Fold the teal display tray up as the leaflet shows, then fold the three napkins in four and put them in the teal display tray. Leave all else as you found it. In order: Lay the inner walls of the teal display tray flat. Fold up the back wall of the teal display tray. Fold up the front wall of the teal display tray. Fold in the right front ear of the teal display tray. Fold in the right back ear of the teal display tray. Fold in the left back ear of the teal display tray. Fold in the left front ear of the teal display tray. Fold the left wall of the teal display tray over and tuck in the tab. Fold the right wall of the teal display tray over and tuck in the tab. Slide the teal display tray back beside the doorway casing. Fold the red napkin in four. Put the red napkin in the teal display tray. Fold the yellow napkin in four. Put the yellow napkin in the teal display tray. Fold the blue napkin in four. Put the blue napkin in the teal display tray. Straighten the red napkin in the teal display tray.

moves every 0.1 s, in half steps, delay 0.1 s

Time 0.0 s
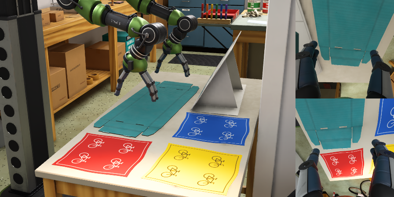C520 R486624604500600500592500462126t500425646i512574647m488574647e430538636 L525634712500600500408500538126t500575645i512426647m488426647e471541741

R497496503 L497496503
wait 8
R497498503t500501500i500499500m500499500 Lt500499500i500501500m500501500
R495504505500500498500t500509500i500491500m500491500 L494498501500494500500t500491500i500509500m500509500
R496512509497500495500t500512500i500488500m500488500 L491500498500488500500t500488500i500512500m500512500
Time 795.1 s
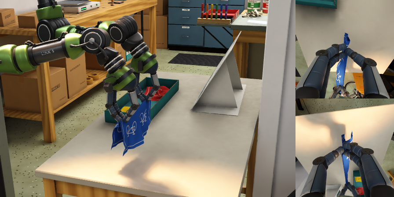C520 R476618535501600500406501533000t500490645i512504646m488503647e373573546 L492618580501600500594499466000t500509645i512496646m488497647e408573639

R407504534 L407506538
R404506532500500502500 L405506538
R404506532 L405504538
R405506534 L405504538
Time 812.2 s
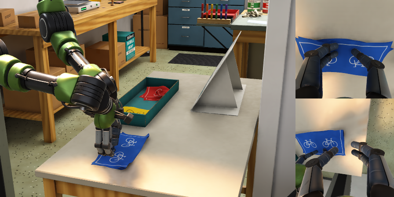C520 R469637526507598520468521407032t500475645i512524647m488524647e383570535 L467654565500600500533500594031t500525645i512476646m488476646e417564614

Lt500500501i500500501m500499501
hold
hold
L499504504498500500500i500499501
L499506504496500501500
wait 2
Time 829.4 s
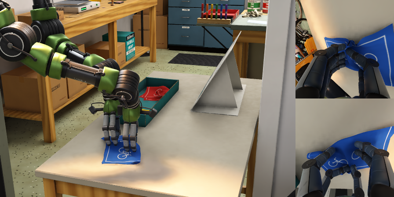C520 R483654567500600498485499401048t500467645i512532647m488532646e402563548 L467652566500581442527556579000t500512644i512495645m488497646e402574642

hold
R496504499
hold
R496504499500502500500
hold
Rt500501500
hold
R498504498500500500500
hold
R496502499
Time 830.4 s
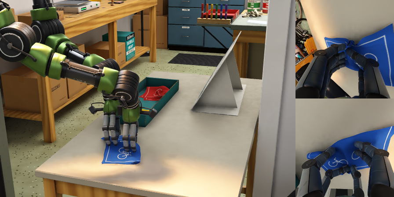C520 R483654567500600499484499401047t500467645i512532646m488532646e401563548 L467652566500581442527556579000t500512644i512495645m488497646e402574642

hold
hold
hold
Rm500500501
hold
hold
R498500500
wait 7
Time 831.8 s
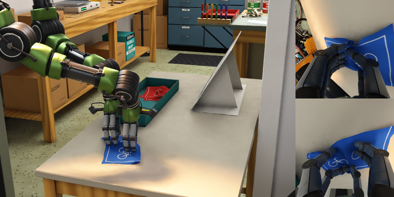C520 R483654566500600499484499401047t500468645i512532646m488531647e401563548 L467652566500581442527556579000t500512644i512495645m488497646e402574642

hold
R496498501
hold
R496500501m500501500
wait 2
R498500500
hold
R498502500
hold
R498502500t500499500m500500499
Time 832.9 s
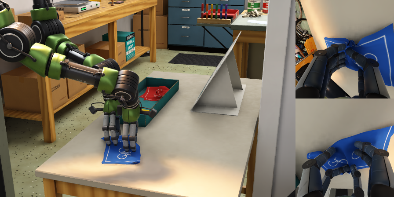C520 R483654567500600499484499401047t500468645i512532646m488532646e401563548 L467652566500581442527556579000t500512644i512495645m488497646e402574642

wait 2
R498498500
R498496500
R498494502
R501494504m500500501
hold
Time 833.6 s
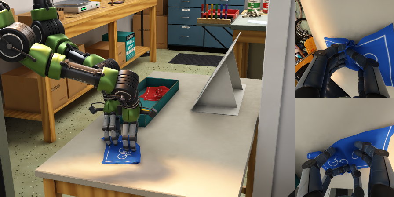C520 R483654567500600499484499401047t500467645i512532647m488532646e401563548 L467652566500581442527556579000t500512644i512495645m488497646e402574642

hold
hold
R500500500
R498504500498500500500
R498506500
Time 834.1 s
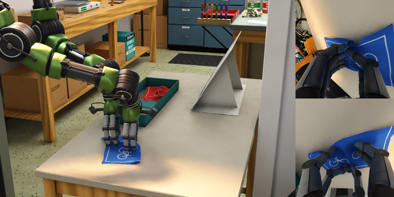C520 R484654567500600499484499401048t500467645i512532647m488532647e401563548 L467652566500581442527556579000t500512644i512495645m488497646e402574642

hold
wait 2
Rt500504501i500497501m500497501
Rt500503502m500496501
Rt500504502i500496501
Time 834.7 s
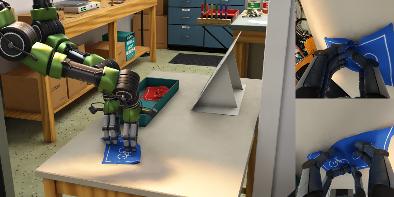C520 R484654567500600498484498401046t500468646i512531647m488531647e402563548 L467652566500581442527556579000t500512644i512495645m488497646e402574642

R496504501t500503502i500495501m500495501
Rt500503502i500495500m500495500
Rt500504502i500494500m500494500
Rt500505500i500494499m500494499
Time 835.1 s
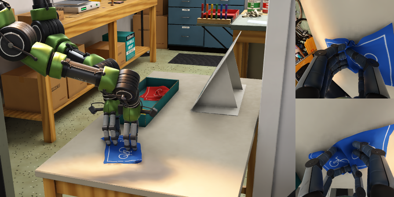C520 R484654567500600499484499401039t500471648i512527648m488527648e402563548 L467652566500581442527556579000t500512644i512495645m488497646e402574642

Rt500505500i500494499m500494499
Ri500494499m500494499
Ri500495499m500494499
Ri500495500m500494500
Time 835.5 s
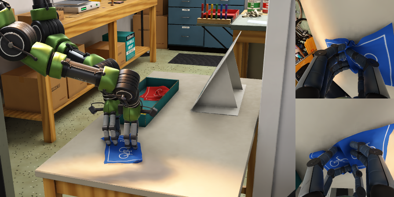C520 R484654568500600500484500401030t500472649i512519647m488519647e402563548 L467652566500581442527556578000t500512644i512495645m488497646e402574642

Ri500495500m500495500
Ri500495499m500494499
Ri500494499m500494499
Ri500494499m500493498
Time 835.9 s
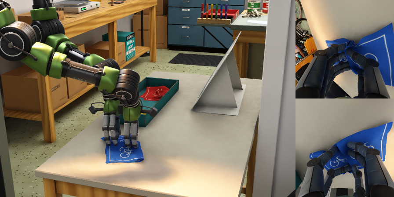C520 R484654568500600500484500401024t500472649i512514646m488513647e402563548 L467652566500581442527556578000t500512644i512495645m488497646e402574642

Ri500494499m500494498
Ri500494499m500494499
Ri500495499m500496499
hold
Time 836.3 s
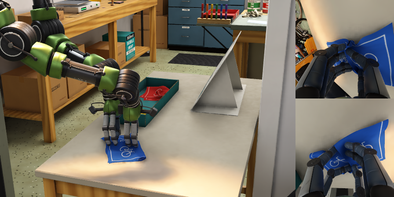C520 R484654568500600500484500401018t500472649i512508645m488507645e402563548 L467652566500581442527556578000t500512644i512495645m488497646e402574642

Ri500498499
hold
R496506499498500500500
R498504500500500500500
R498502502502500500500
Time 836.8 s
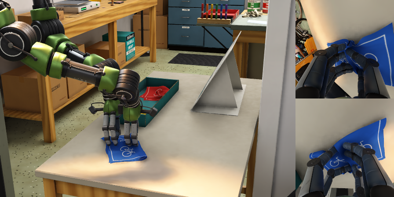C520 R484654568500600500484500401015t500472649i512504644m488505645e402563548 L467652566500581442527556578000t500512644i512495645m488497645e402574642

R498500500504500499500
R498498498504500499500
R496496499504500499500t500503500
hold
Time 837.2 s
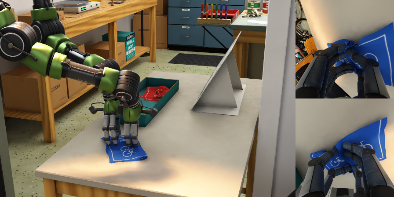C520 R484654568501600502485502401012t500475648i512504644m488505645e402563548 L467652566500581442527556579000t500512644i512495645m488497645e402574642

R498496500502500500500
hold
hold
hold
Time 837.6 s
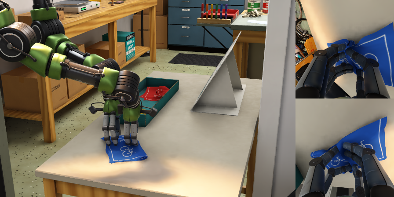C520 R484654568501600503485504401010t500477649i512504644m488505645e402563547 L467652566500581442527556579000t500512644i512495645m488497645e402574642

hold
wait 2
R496496501
hold
hold
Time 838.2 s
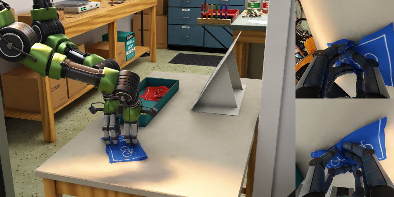C520 R484653568501600504485504401010t500478649i512504644m488505645e402563547 L467652566500581442527556579000t500512644i512495645m488497645e402574642

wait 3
Rt500509499
Rt500512497
Rt500511497
Rt500511496
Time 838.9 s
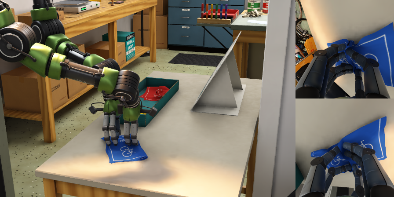C520 R484653568501600504485504401004t500484648i512504644m488505645e401563547 L467652566500581442527556579000t500512644i512495645m488497645e402574642

Rt500510496
hold
hold
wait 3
R500490498498502500500 L499490504
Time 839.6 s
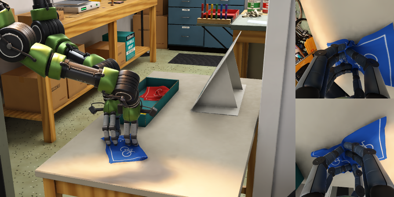C520 R484653568501600504485504401000t500490646i512506645m488507645e401563547 L467652566500581442527556579000t500512644i512495645m488497645e402574642

R500480498498504500500 L500480508502502502500
R499470496498504500500 L500472510
R499466496498504500500 L500470508504502501500
R497464496498506500500 L497466507504502501500
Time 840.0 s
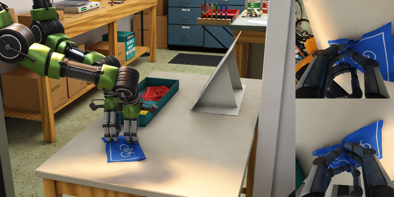C520 R484650567501600503483503402000t500490645i512507645m488507645e400564547 L467649567499582443527555579000t500512644i512495645m488497646e401574643

R495464497498506500500 L497464507
R495464495498508500500 L497460507502502502500
R495462493498508500500 L497460507
R495462493498508500500 L497460507502502502500
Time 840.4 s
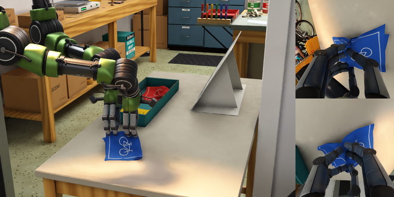C520 R484643566500600501478501402000t500490645i512507645m488507645e396566547 L467642569498583444527554580000t500512644i512495645m488497646e400574644

R495462495498508500500 L497462507
R494460499498508500500 L496460509
R491460504498508500500 L494460513502502502500
R489460506500506500500 L493460516
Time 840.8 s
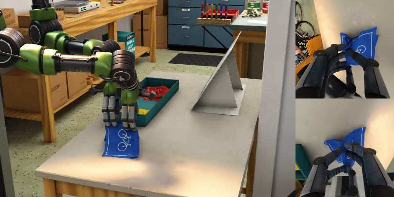C520 R483637566500600500474500404000t500490645i512507645m488507645e392567547 L466636570497584445528553580000t500512644i512495645m488497646e399574645

R491460508500506500500 L493460516
R489460508500508500500 L491460516
R489460508500508500500 L491460516500502502500
R488462512500506500500 L492464520
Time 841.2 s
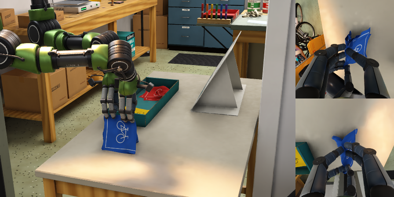C520 R481630567500600500469500405000t500490645i512507645m488507645e389569548 L465629573496584446528553580000t500512644i512495645m488497646e398574647

R489464518 L490466524
R488468523 L491470526
R488470525500502500500 L489470527
R488472525 L488470525
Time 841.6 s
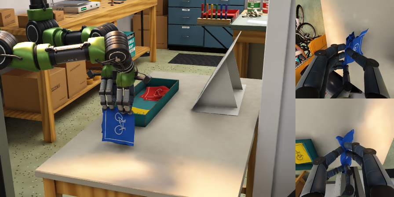C520 R479624570500600500468500405000t500490645i512507645m488507645e387569549 L464623577496584446528553580000t500512644i512495645m488497646e395575649

R488472525500502500500 L486472523
R491480516 L491478516
hold
hold
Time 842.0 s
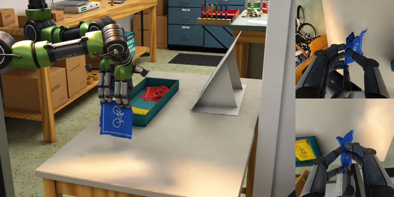C520 R478621574500600500467500406000t500490645i512507645m488507645e386570549 L462620580496584446528553580000t500512644i512495645m488497646e393575650

hold
hold
hold
hold
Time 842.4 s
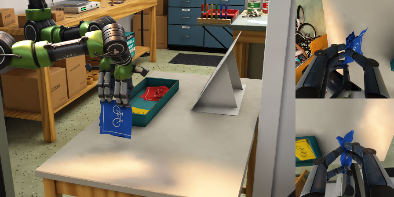C520 R478621573500600500467500406000t500490645i512507645m488507645e386570549 L463620580495584446528553580000t500512644i512495645m488497646e393575650

hold
hold
hold
hold
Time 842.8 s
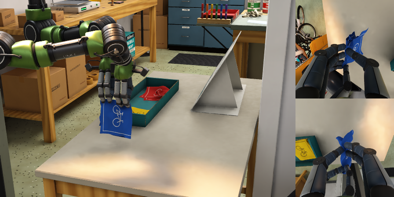C520 R478621573500600500467500406000t500490645i512507645m488507645e386570549 L462620580495584446528553580000t500512644i512495645m488497646e393575650

hold
hold
hold
R487504498494500501500 L487506496494498501500
R478510494491500504500 L478512492490498502500
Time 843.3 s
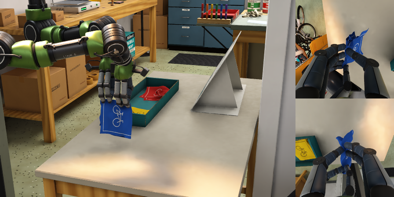C520 R478621573500600500467500406000t500490645i512507645m488507645e386570549 L462620580495584446528553580000t500512644i512495645m488497646e393575651

R470512491487500505500 L470518491486498503500
R468512492487500505500 L470516489486498503500
R468512492487500505500 L468516492486498503500
R470512491487500505500 L470514491484498503500
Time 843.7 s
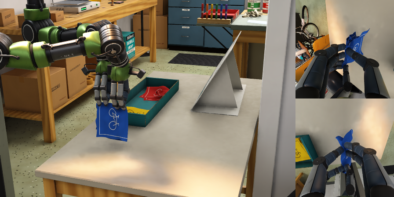C520 R473623572498600493467492406000t500490645i512507645m488507645e383571550 L458622578495580440526559576000t500512644i512495645m488497646e389575654

R470514489487500505500 L470516491484498503500
R472512491487500505500 L472516491486498503500
R480508493491500504500 L478512494
R489502496
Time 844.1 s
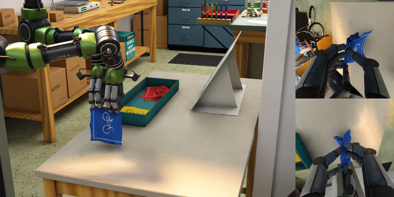C520 R469625570495599486467485407000t500490645i512507645m488507645e380571550 L454625577494575434524565572000t500512644i512495645m488497646e386574656

L496500499498500498500
hold
hold
hold
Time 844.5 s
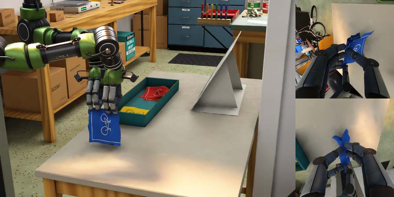C520 R468625570494598484468483407000t500490645i512507645m488507645e380572550 L453626576495573432524567570000t500512644i512495645m488497646e385574658

hold
hold
hold
R498498500
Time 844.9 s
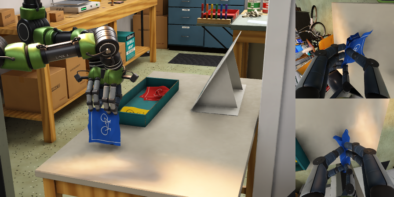C520 R468625570494598484468483407000t500490645i512507645m488507645e380572550 L453626576495573432525567570000t500512644i512495645m488497646e385574658

Re502510500 L498498500e502512498
Re502520500 Le502522498
Re504532501 Le504534497
Re506538501 Le504540497
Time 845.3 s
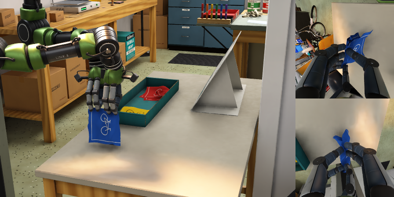C520 R468625570494599484467483407000t500490645i512507645m488507645e380574550 L452626576495573432525567570000t500512644i512495645m488497646e385577658

Re506542501 Le505546495
Re508544500 Le505548495
Re510544500 Le507548495
Re511540502 Le507544493
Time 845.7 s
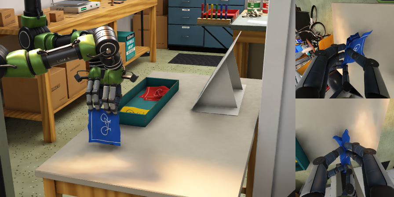C520 R468625570494599484468483407000t500490645i512507645m488507645e381582550 L453626576495573432525567570000t500512644i512495645m488497646e386585657

Re510534500 Le507538493
R498500500e508526500 L498500500e507530495
Re506518501 Le505520495
hold
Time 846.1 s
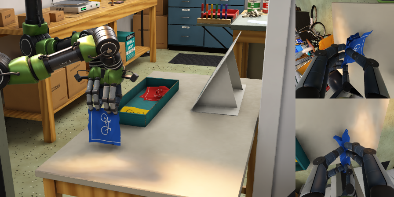C520 R468625570495599484468483407000t500490645i512507645m488507645e382586551 L453625576495573432525567570000t500512644i512495645m488497646e386590656

hold
hold
hold
B500506500
B500517500
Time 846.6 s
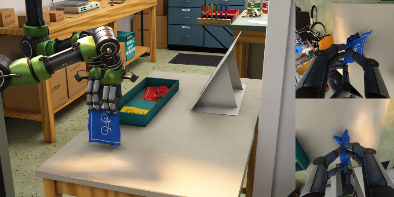C520 R468625570494599484468483407000t500490645i512507645m488507645e383587551 L453626576495573432525567570000t500512644i512495645m488497646e387591657

B500530500
B500542500
B500551500
B500558500
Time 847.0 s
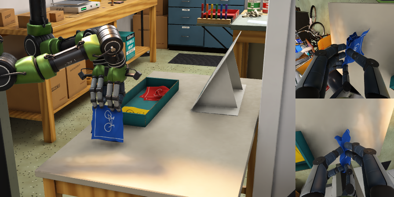C520 R472626582494599484468483407000t500490645i512507645m488507645e388587566 L457626589495574433525566571000t500512644i512495645m488497646e392591672

B500561500
B500562500
B500558500
B500552501
